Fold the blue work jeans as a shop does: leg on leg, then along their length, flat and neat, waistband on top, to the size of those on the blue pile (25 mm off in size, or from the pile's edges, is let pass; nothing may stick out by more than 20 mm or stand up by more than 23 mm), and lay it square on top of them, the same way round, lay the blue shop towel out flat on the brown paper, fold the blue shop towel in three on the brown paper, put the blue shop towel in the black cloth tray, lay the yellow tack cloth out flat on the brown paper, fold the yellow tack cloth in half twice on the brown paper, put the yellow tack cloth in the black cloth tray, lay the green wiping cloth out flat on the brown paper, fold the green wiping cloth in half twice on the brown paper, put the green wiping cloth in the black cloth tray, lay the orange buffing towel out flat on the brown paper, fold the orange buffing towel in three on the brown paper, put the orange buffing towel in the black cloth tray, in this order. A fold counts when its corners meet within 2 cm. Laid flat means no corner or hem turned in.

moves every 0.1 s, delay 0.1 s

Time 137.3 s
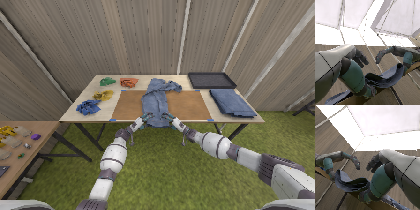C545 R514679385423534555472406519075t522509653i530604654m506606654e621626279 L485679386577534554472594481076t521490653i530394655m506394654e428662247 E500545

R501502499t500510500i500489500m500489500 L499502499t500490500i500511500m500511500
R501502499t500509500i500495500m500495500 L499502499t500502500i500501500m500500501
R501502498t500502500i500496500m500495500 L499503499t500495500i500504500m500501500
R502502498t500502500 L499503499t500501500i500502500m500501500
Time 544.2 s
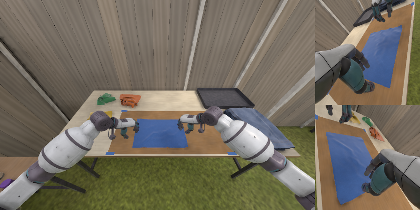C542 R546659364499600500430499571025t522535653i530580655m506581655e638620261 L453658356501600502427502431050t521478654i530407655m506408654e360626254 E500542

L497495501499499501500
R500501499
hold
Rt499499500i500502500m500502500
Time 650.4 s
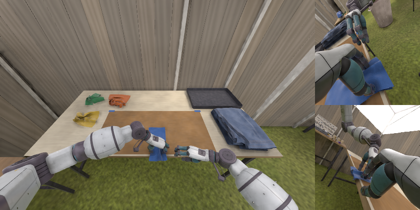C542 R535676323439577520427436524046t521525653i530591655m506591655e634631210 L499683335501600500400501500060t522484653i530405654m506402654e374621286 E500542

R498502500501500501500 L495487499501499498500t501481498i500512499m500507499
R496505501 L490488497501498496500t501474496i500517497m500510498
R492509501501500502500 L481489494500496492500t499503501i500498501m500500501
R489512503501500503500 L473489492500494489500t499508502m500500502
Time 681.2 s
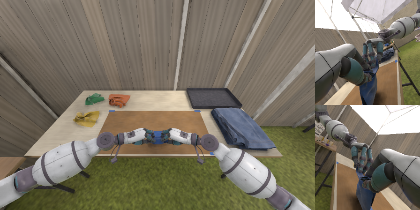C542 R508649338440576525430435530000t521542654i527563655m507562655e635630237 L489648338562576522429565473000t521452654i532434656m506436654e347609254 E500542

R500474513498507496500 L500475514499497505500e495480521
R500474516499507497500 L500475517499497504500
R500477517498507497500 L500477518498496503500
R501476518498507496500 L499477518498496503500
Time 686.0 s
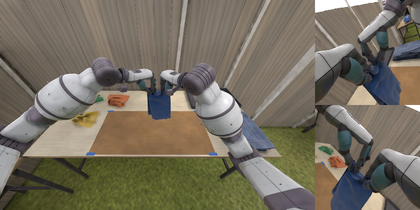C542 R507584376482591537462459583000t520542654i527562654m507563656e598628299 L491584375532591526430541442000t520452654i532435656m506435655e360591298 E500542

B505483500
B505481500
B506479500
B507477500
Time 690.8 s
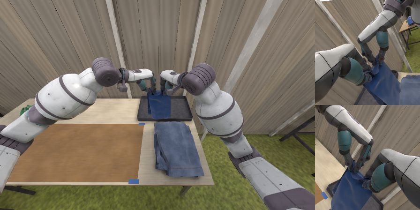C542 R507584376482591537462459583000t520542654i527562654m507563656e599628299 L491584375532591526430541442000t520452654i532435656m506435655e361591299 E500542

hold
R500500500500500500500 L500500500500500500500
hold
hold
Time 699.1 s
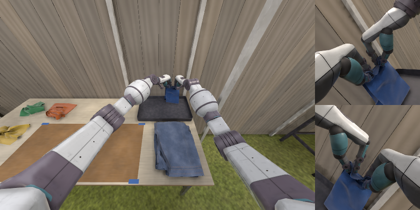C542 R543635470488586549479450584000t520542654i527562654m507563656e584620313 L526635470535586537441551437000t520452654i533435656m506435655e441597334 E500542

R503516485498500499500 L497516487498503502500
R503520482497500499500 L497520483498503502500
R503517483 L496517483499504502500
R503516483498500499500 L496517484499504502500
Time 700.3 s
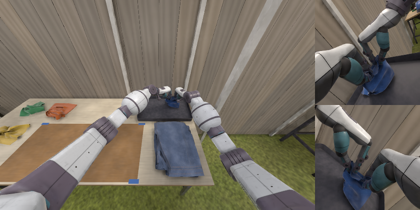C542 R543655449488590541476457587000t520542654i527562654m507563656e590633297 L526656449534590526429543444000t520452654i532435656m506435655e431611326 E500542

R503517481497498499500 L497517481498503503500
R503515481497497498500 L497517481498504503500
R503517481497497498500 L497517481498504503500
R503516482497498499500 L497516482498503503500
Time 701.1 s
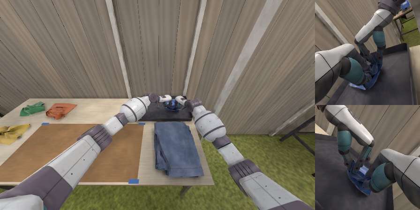C542 R543669432488593534470464588000t520542654i527562654m507562656e597638286 L526668433530593520421536450000t520452654i533435656m506435655e424617320 E500542

R503504496 L497505497
R503501500499500499500
R503502500 L496502500499500502500
hold
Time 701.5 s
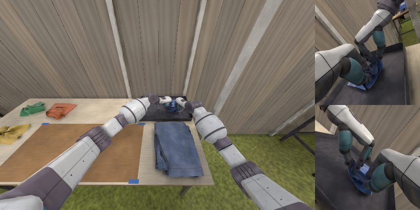C542 R542670430488594533468465588000t520542654i527562654m507562656e599639284 L526670431530594519421535450000t520452654i533435656m506436655e423619318 E500542

L497501500
hold
R504501499 L497502499
R505504495 L498504495500501500500
R505506490501501500500 L499507490
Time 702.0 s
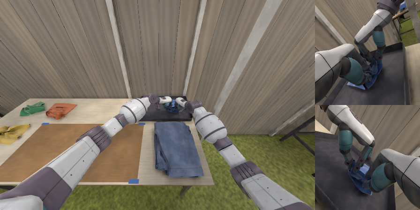C542 R543670430488594532468465588000t520542654i527562654m507562656e599639284 L526670431529594518421535450000t520452654i533435656m506435655e423618319 E500542

R506508487501502500500 L500509487501501500500
R507506487 L500507487501501500500e491505494
R506506487501501499500 L500507488500501500500
R506507487501502499500 L500508488500501500500
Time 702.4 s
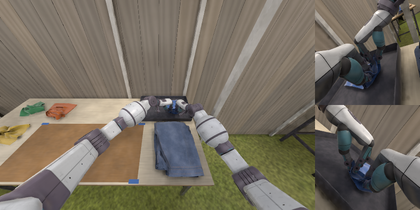C542 R544672425488593534470464588000t520542654i527562654m507562656e600641279 L527672426531593519420536452000t520452654i532435656m506436655e421621316 E500542

R506509487501502500500 L500509488500501500500
R506507489 L500507489501501500500
R505504493 L500504493
hold
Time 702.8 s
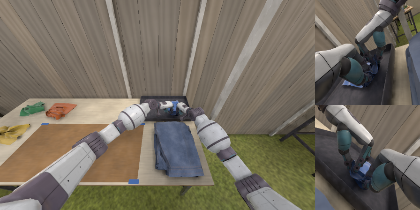C542 R545675420488593536471462588000t520542654i527562654m507562656e601644272 L529675420532593519420538453000t520452654i532435656m506436655e419624313 E500542

hold
hold
hold
hold
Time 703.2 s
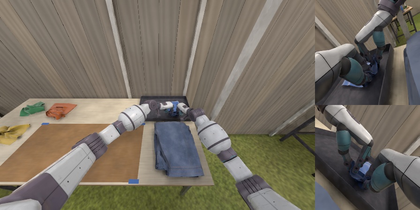C542 R545675419488593536472462588000t520542654i527562654m507562656e601644271 L529676420533593519420538453000t520452654i532435656m506436655e418624312 E500542

hold
Rt504529489i502482492m500491494 L497501500t504474489i496521491m500508495
Rt503517494i502495498m499501497 Lt503487494i497506497m500499498
Rt502499498i502513501m499512500 Lt501507499i497490500m500488500
Rt501488499i502524500m499526502 Lt501519500i496480499m500483500
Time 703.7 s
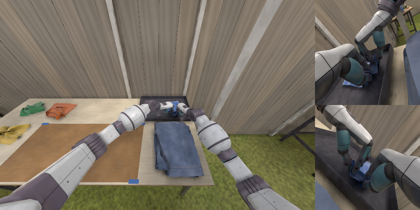C542 R545675419488593536471462588000t521543654i528563655m506564654e601644271 L529676420532593519420538453000t520450653i533433656m506434654e418624312 E500542

Rt500484500i502521500m500522500 Lt502522501i498480499m500485500
R500501499i501516499m500513499 Li499485499m500487500
Rt500495500i500506500 Lt500506500i500495499m500493500
Ri500501500m500499500 Lt499500500
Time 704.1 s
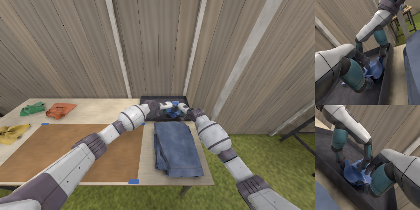C542 R546676419488593536471463588037t521529653i530586654m506587655e602644271 L528676420532593519420537453037t522471653i530413655m506415654e418624312 E500542

Rt500501500m500499500 Li500501500
hold
hold
Li500501500
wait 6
R500496500 L500496500
R501492500 L499492500
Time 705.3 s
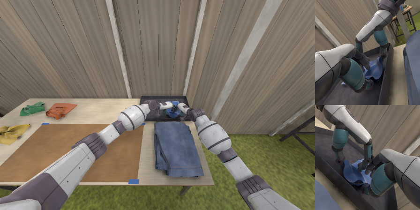C542 R546676419488593535471463588036t521530653i530586655m506586655e602644271 L528676420532593519420537453036t521470653i530414654m506413654e418624312 E500542

R501490500 L498490500
R500491500 L498492499
R501492500 L498492500
R502490500 L497490500
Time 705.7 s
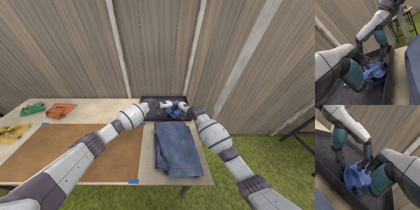C542 R546672419488593536472463588036t521530653i530586655m506586655e602644272 L527672420532593519420537453036t521470653i530414654m506413654e416623313 E500542

R502484500500501500500 L496484499499499500500
R502478499499502500500 L495479499499498500500
R503475498 L493475499500498501500
R503476498499502499500 L492475498499497501500
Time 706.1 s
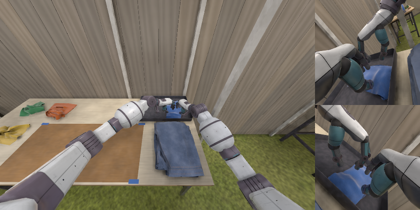C542 R547664419489593535473463589036t521530653i530586655m506586655e603643273 L526664419531593519421537452036t521470653i530414654m506413654e413621313 E500542

R503477499498502499500 L492476498499497501500e486490503
R503476499 L493476498499497501500
R504476499499501500500 L492476499499498501500
R503478499499502500500 L494478498499498501500
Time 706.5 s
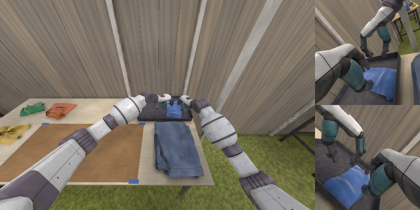C542 R549653418490594534475465590036t521530653i530586655m506586655e605641275 L522653418529594519422535447036t521470653i530414654m506413654e407617314 E500542

R502486499 L495486499
hold
R500500500 L500501500
hold
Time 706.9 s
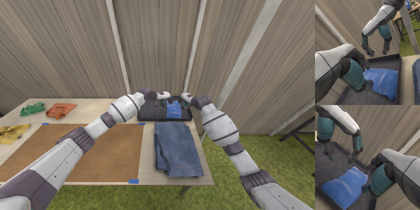C542 R549649418491594533476466591036t521530653i530586655m506586655e606639276 L520649418528594519423534446036t521470653i530414654m506413654e405615315 E500542

hold
hold
R500501499
L501500500
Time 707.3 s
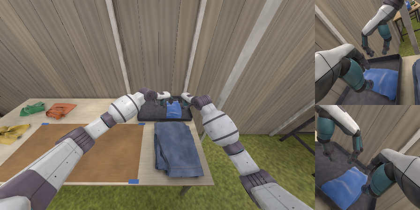C542 R549648418491594533476466591036t521530653i530586655m506586655e606639276 L520648418528594519423534446036t521470653i530414654m506413654e405615315 E500542

R500501500
hold
hold
hold
R497501511496503499500t500496500i500504500m500504500 L486500509500502500500
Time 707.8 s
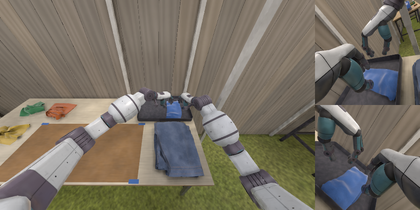C542 R549649418491594533476466591036t521530653i530586655m506586655e606639276 L521648418528594519423534446036t521470653i530414654m506413654e405615315 E500542

R494503521492505498500t500493500i500507500m500507500 L472501519500505500500
R491503527491506498500t500490500i500510500m500510500 L465501526500507499500
R490506526491507498500t500489500i500511500m500511500 L466502526500507499500
R491510525491507498500t500490500i500509500m500509500 L470502525500506500500
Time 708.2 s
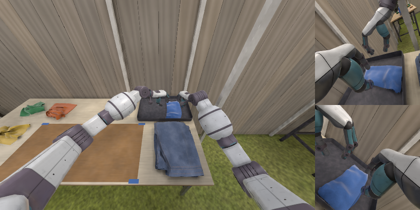C542 R548650425494597525481474595049t521524653i530593655m506593655e599637286 L511649425529594518420534452036t521470653i530414654m506413654e403612317 E500542

R491514525492507498500i500506500m500506500 L475504525500506501500
R490521525493507498500 L481507527500505501500
R489526526493507499500 L484510530500505500500
R489528526493507499500 L484511531500505500500
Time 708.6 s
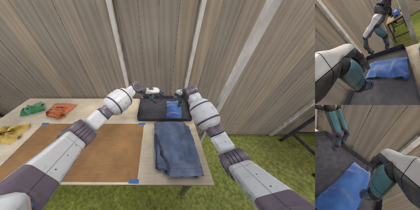C542 R544657435498599512491488599067t521515653i530602655m506602655e587633299 L500651436531594515415534459036t521470653i530414654m506413654e408609321 E500542

R489527525494507499500 L485510528500505501500
R493516515497505499500 L491506516
R498505504
hold
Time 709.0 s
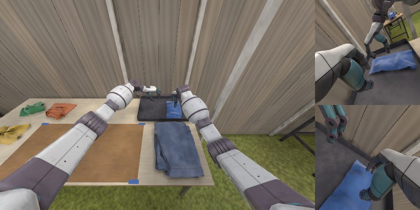C542 R539667444499600503500497600068t521514653i530602655m506602655e576628308 L494655446532594512413535465036t521470653i530414654m506413654e421603327 E500542

L500498499
hold
hold
R500502502 L500502501
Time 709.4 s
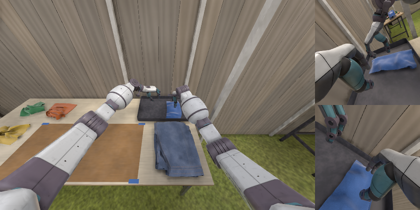C542 R540667445500600504501496600068t521514653i530602655m506602655e576629309 L494654447531594513413534465036t521470653i530414654m506413654e420603329 E500542

R500501502 L500501502
L500500501
hold
hold
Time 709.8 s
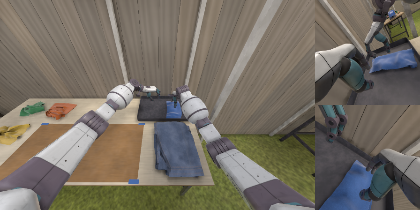C542 R539667445500600504501496600068t521514653i530602655m506602655e576628309 L494655447531594513413534465036t521470653i530414654m506413654e421603328 E500542

hold
L512510497501501497500
L524520494502501493500
L530527492503501492500
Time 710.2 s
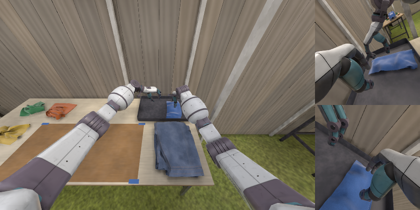C542 R540667445500600504501496600068t521514653i530602655m506602655e576628309 L498658447535593514414537466036t521470653i530414654m506413654e422604328 E500542

L529525493503501493500
R500498501 L530524493503501493500
L529526492503501492500
L528527492503501492500
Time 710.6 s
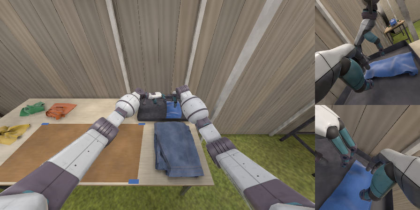C542 R540667445500600504501496600068t521514653i530602655m506602655e576628309 L511669443545588517418548469036t521470653i530414654m506413654e432611325 E500542

L526524493503501494500
L517513496502500496500
hold
hold
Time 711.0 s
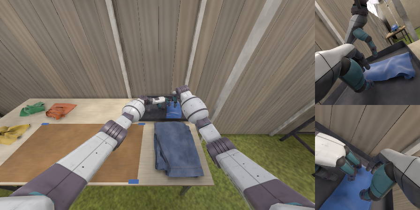C542 R539667445500600504501496600068t521514653i530602655m506602655e575628308 L520676441553583519422556471036t521470653i530414654m506413654e443615324 E500542

hold
hold
hold
hold
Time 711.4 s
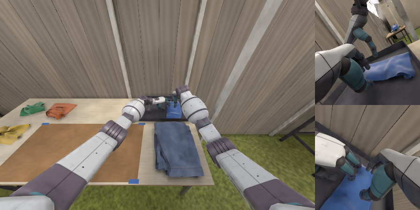C542 R540667445500600504501496600068t521514653i530602655m506602655e576628309 L520676441553583519422556471036t521470653i530414654m506413654e444615324 E500542

L501499499
hold
hold
hold
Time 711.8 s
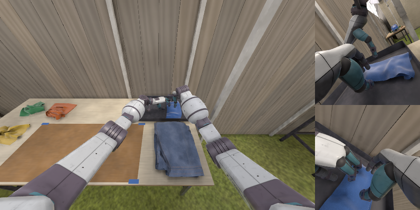C542 R540667445500600504501496600068t521514653i530602655m506602655e576628309 L520676441553583519422556471036t521470653i530414654m506413654e443615323 E500542

hold
R498509511 L489499498e486503498
R496517523 L478499495
R493520527 L472500493500500500500
R492519525 L475500494
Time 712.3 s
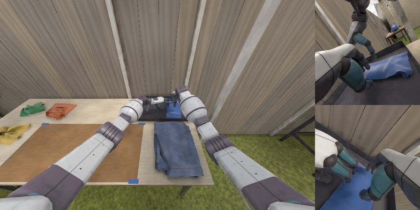C542 R539671450500600503500497600068t521514653i530602655m506602655e572626312 L515676440552583519422556471036t521470653i530414654m506413654e437617322 E500542

R497514515 L485500496
R500510505 L496499498
R502508500
R500508499
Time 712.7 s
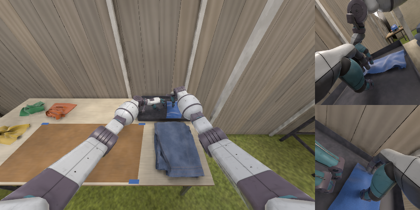C542 R538677457500600503500497600068t521514653i530602655m506602655e567620318 L509676438552583519422556471036t521470653i530414654m506413654e432620319 E500542

R499508500
R498508500
R499508500
R500508500
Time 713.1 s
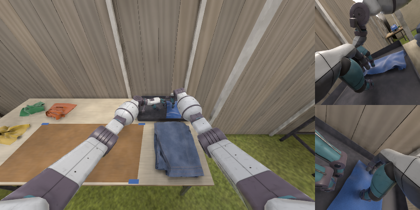C542 R537681457500600504500496600068t521514653i530602655m506602655e566621317 L509676438552583519422556471036t521470653i530414654m506413654e431620319 E500542

hold
hold
hold
R500502500
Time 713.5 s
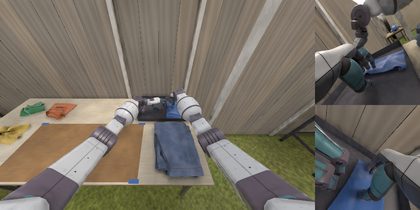C542 R537683457500600503501497600068t521514653i530602655m506602655e565621318 L509676438552583519422556472036t521470653i530414654m506413654e431620319 E500542

hold
Rt500499501
R501500500 L496498500
R501496500 L482489496499498502500
R501491500 L468480492499497503500
R499486499 L461475490499497503500e451502484
